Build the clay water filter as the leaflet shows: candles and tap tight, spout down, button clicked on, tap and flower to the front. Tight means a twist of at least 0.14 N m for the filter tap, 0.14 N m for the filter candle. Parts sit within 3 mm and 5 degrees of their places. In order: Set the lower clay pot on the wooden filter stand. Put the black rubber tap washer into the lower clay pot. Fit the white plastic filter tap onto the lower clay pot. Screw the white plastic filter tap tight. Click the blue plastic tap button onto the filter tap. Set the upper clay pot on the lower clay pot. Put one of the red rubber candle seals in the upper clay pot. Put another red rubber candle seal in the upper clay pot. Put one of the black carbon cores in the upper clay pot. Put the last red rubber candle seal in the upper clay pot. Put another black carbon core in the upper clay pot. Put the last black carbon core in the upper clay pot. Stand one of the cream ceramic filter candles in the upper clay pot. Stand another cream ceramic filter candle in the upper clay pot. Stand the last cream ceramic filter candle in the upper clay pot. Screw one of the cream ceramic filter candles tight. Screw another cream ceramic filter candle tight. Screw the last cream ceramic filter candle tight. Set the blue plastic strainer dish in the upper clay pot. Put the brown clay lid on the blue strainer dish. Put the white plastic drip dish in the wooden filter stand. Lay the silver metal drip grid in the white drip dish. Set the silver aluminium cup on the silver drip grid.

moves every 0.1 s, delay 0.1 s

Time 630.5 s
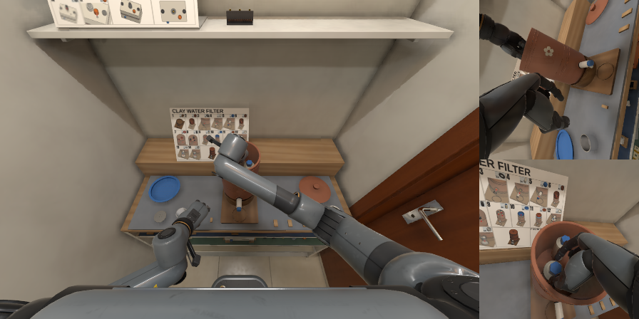C550 R491636358464593501551519584019t516522624i526571625m506544573r487540565e564609283 L461656308468588535443511419020t517479624i526428625m506456574r487460566e392598219 E500550

R501500501500487500500
R500499501500485500500
R500500501500483500500
R500500502500483500500
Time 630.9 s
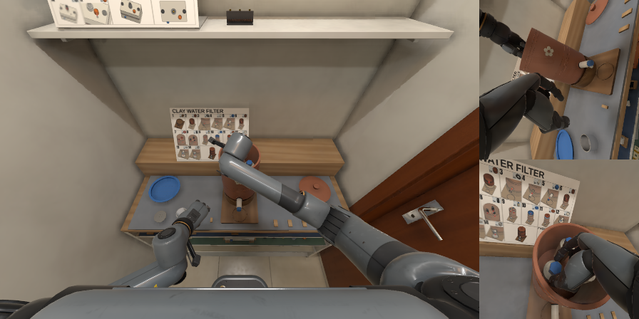C550 R491636359465593493533519592017t516523624i526570625m506544574r487540566e569608284 L461656308468588535443511419020t517479624i526428625m506456574r487460566e392598219 E500550

R500500502500483500500
R499499502500483501500
R500499502500483501500
R500499501500483500500
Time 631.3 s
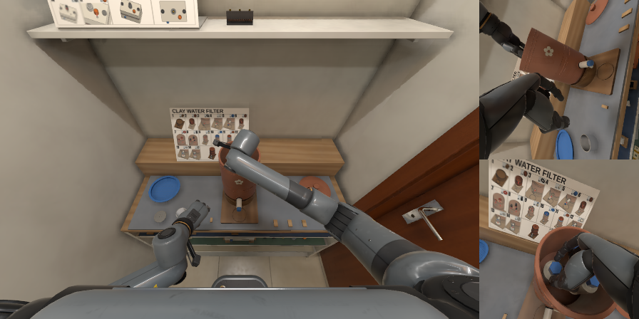C550 R491636359468593484508519598017t516523624i526570625m506544574r487540566e573605285 L461656308468588535443511419020t517479624i526428625m506456574r487460566e392598219 E500550

R500500501500484500500e510491506
R499500501500484500500
R499500502500483500500
R499499502500483501500
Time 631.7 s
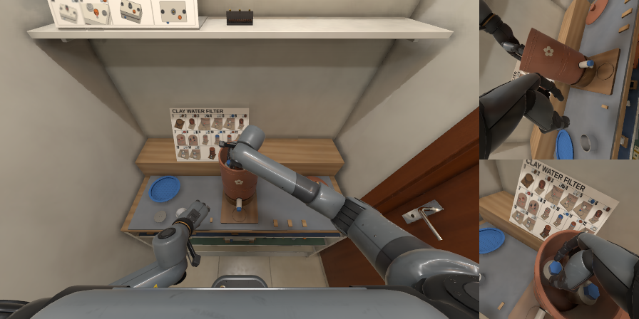C550 R491636359473593477483519597017t516523624i526570625m506544574r487540566e576602288 L461657308468588535443511419020t517479624i526428625m506456574r487460566e392598219 E500550

R500500501500483501500
R499500501500483500500
R499500501500483500500
R499499501500484500500
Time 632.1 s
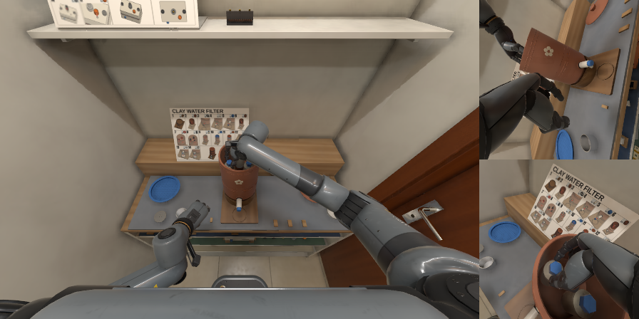C550 R491636360480593470458519589017t516523624i526570625m506544574r487540566e577598291 L461657308468588535443511419020t517479624i526428625m506456574r487460566e392598219 E500550

R499500501500487500500
R499500500500491500500
R500500500500496500500
hold
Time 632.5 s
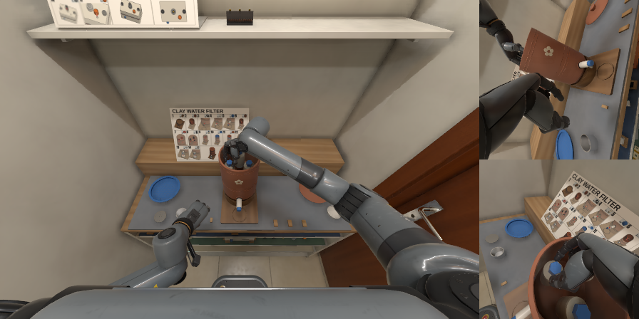C550 R491636360485593467443519580017t516523624i526570625m506544574r487540566e577596293 L461657308468588535443511419020t517479624i526428625m506456574r487460566e392598219 E500550

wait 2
Rt501502500i500497500
Rt500505500i499494500
hold
Rt500505500i500499500
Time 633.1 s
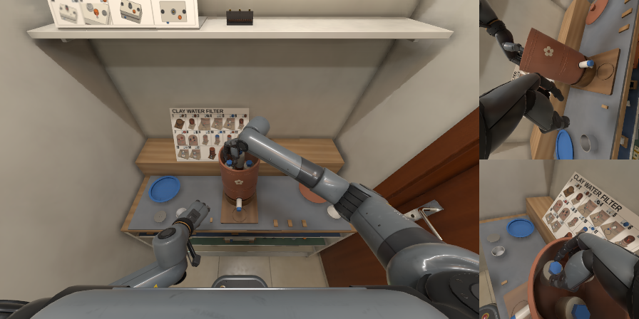C550 R491636360485593467443519580014t517525624i525567625m506544574r487540566e577596293 L461657308468588535443511419020t517479624i526428625m506456574r487460566e392598219 E500550

Rt501503499i500495498
Rt501508498i499490497m500500498r500501498
R500500500t501508498i499489497m500500497r500500497
Rt501510498i499489497
Rt501511498i499489497m500500497r500500497
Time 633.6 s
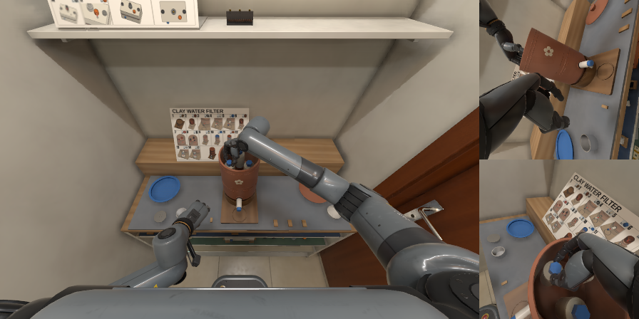C550 R491636360485593468443519580011t516526624i525564625m506544572r487540564e577596293 L461657308468588535443511419020t517479624i526428625m506456574r487460566e392598219 E500550

R501501500499504500500t502512497i499488497m500500497r500500497
R502501500499509500500t502513496i499488496m500500497
R502501499500513499500t503515496i499487495m500500497r500500497
R502501499500516499500m500500497
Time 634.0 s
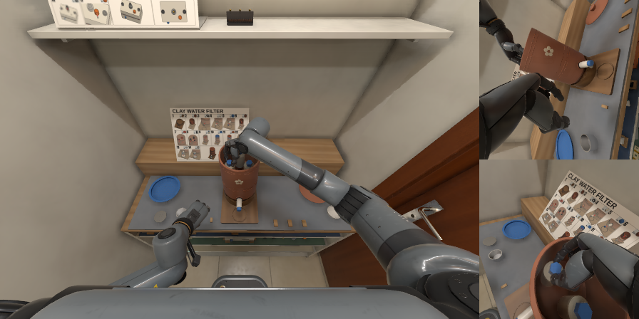C550 R491636360481593470453518586010t515527623i525563625m506544568r487540561e578598292 L461657308468588535443511419020t517479624i526428625m506456574r487460566e392598219 E500550

R502501499499517500500m500500497r500501497
R502501499499517500500i499487496m500500497
R502501499499517499500
R502501499499517499500m500501498r500501499
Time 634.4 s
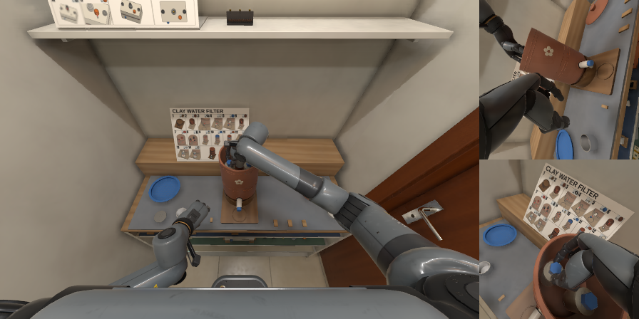C550 R491635360474593475476519595010t515527623i525562624m506544565r487541558e577602288 L461657308468588535443511419020t517479624i526428625m506456574r487460566e392598219 E500550

R501501499499517499500
R501501499499517499500
R501501498499517500500
R502501498500517500500e494505497
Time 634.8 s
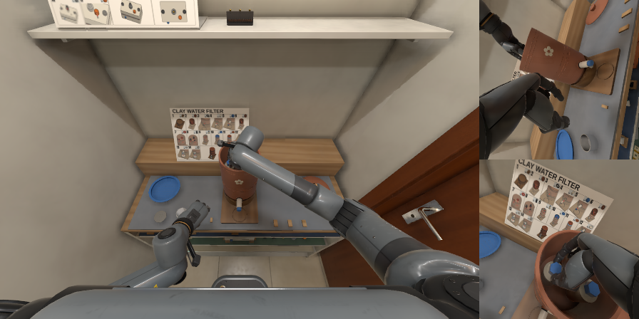C550 R491635359468593483502519598010t515527623i525562624m506545564r487542557e574605286 L461657308468588535443511419020t517479624i526428625m506456574r487460566e392598219 E500550

R501501498499517499500e493504499
R501501499499517499500e489504499
R501501499499517500500e488504498
R501501498499517500500
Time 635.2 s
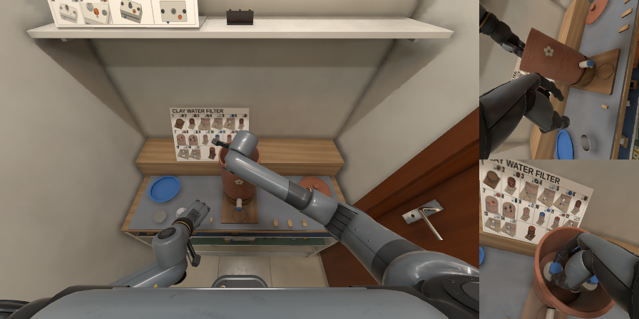C550 R491635359465593492528519594010t515527623i525562624m506545564r487542557e570607285 L461656308468588535443511419020t517479624i526428625m506456574r487460566e392598219 E500550

R501501498499517500500
R500501499499516500500
R500501499499513499500
R500501499499509499500
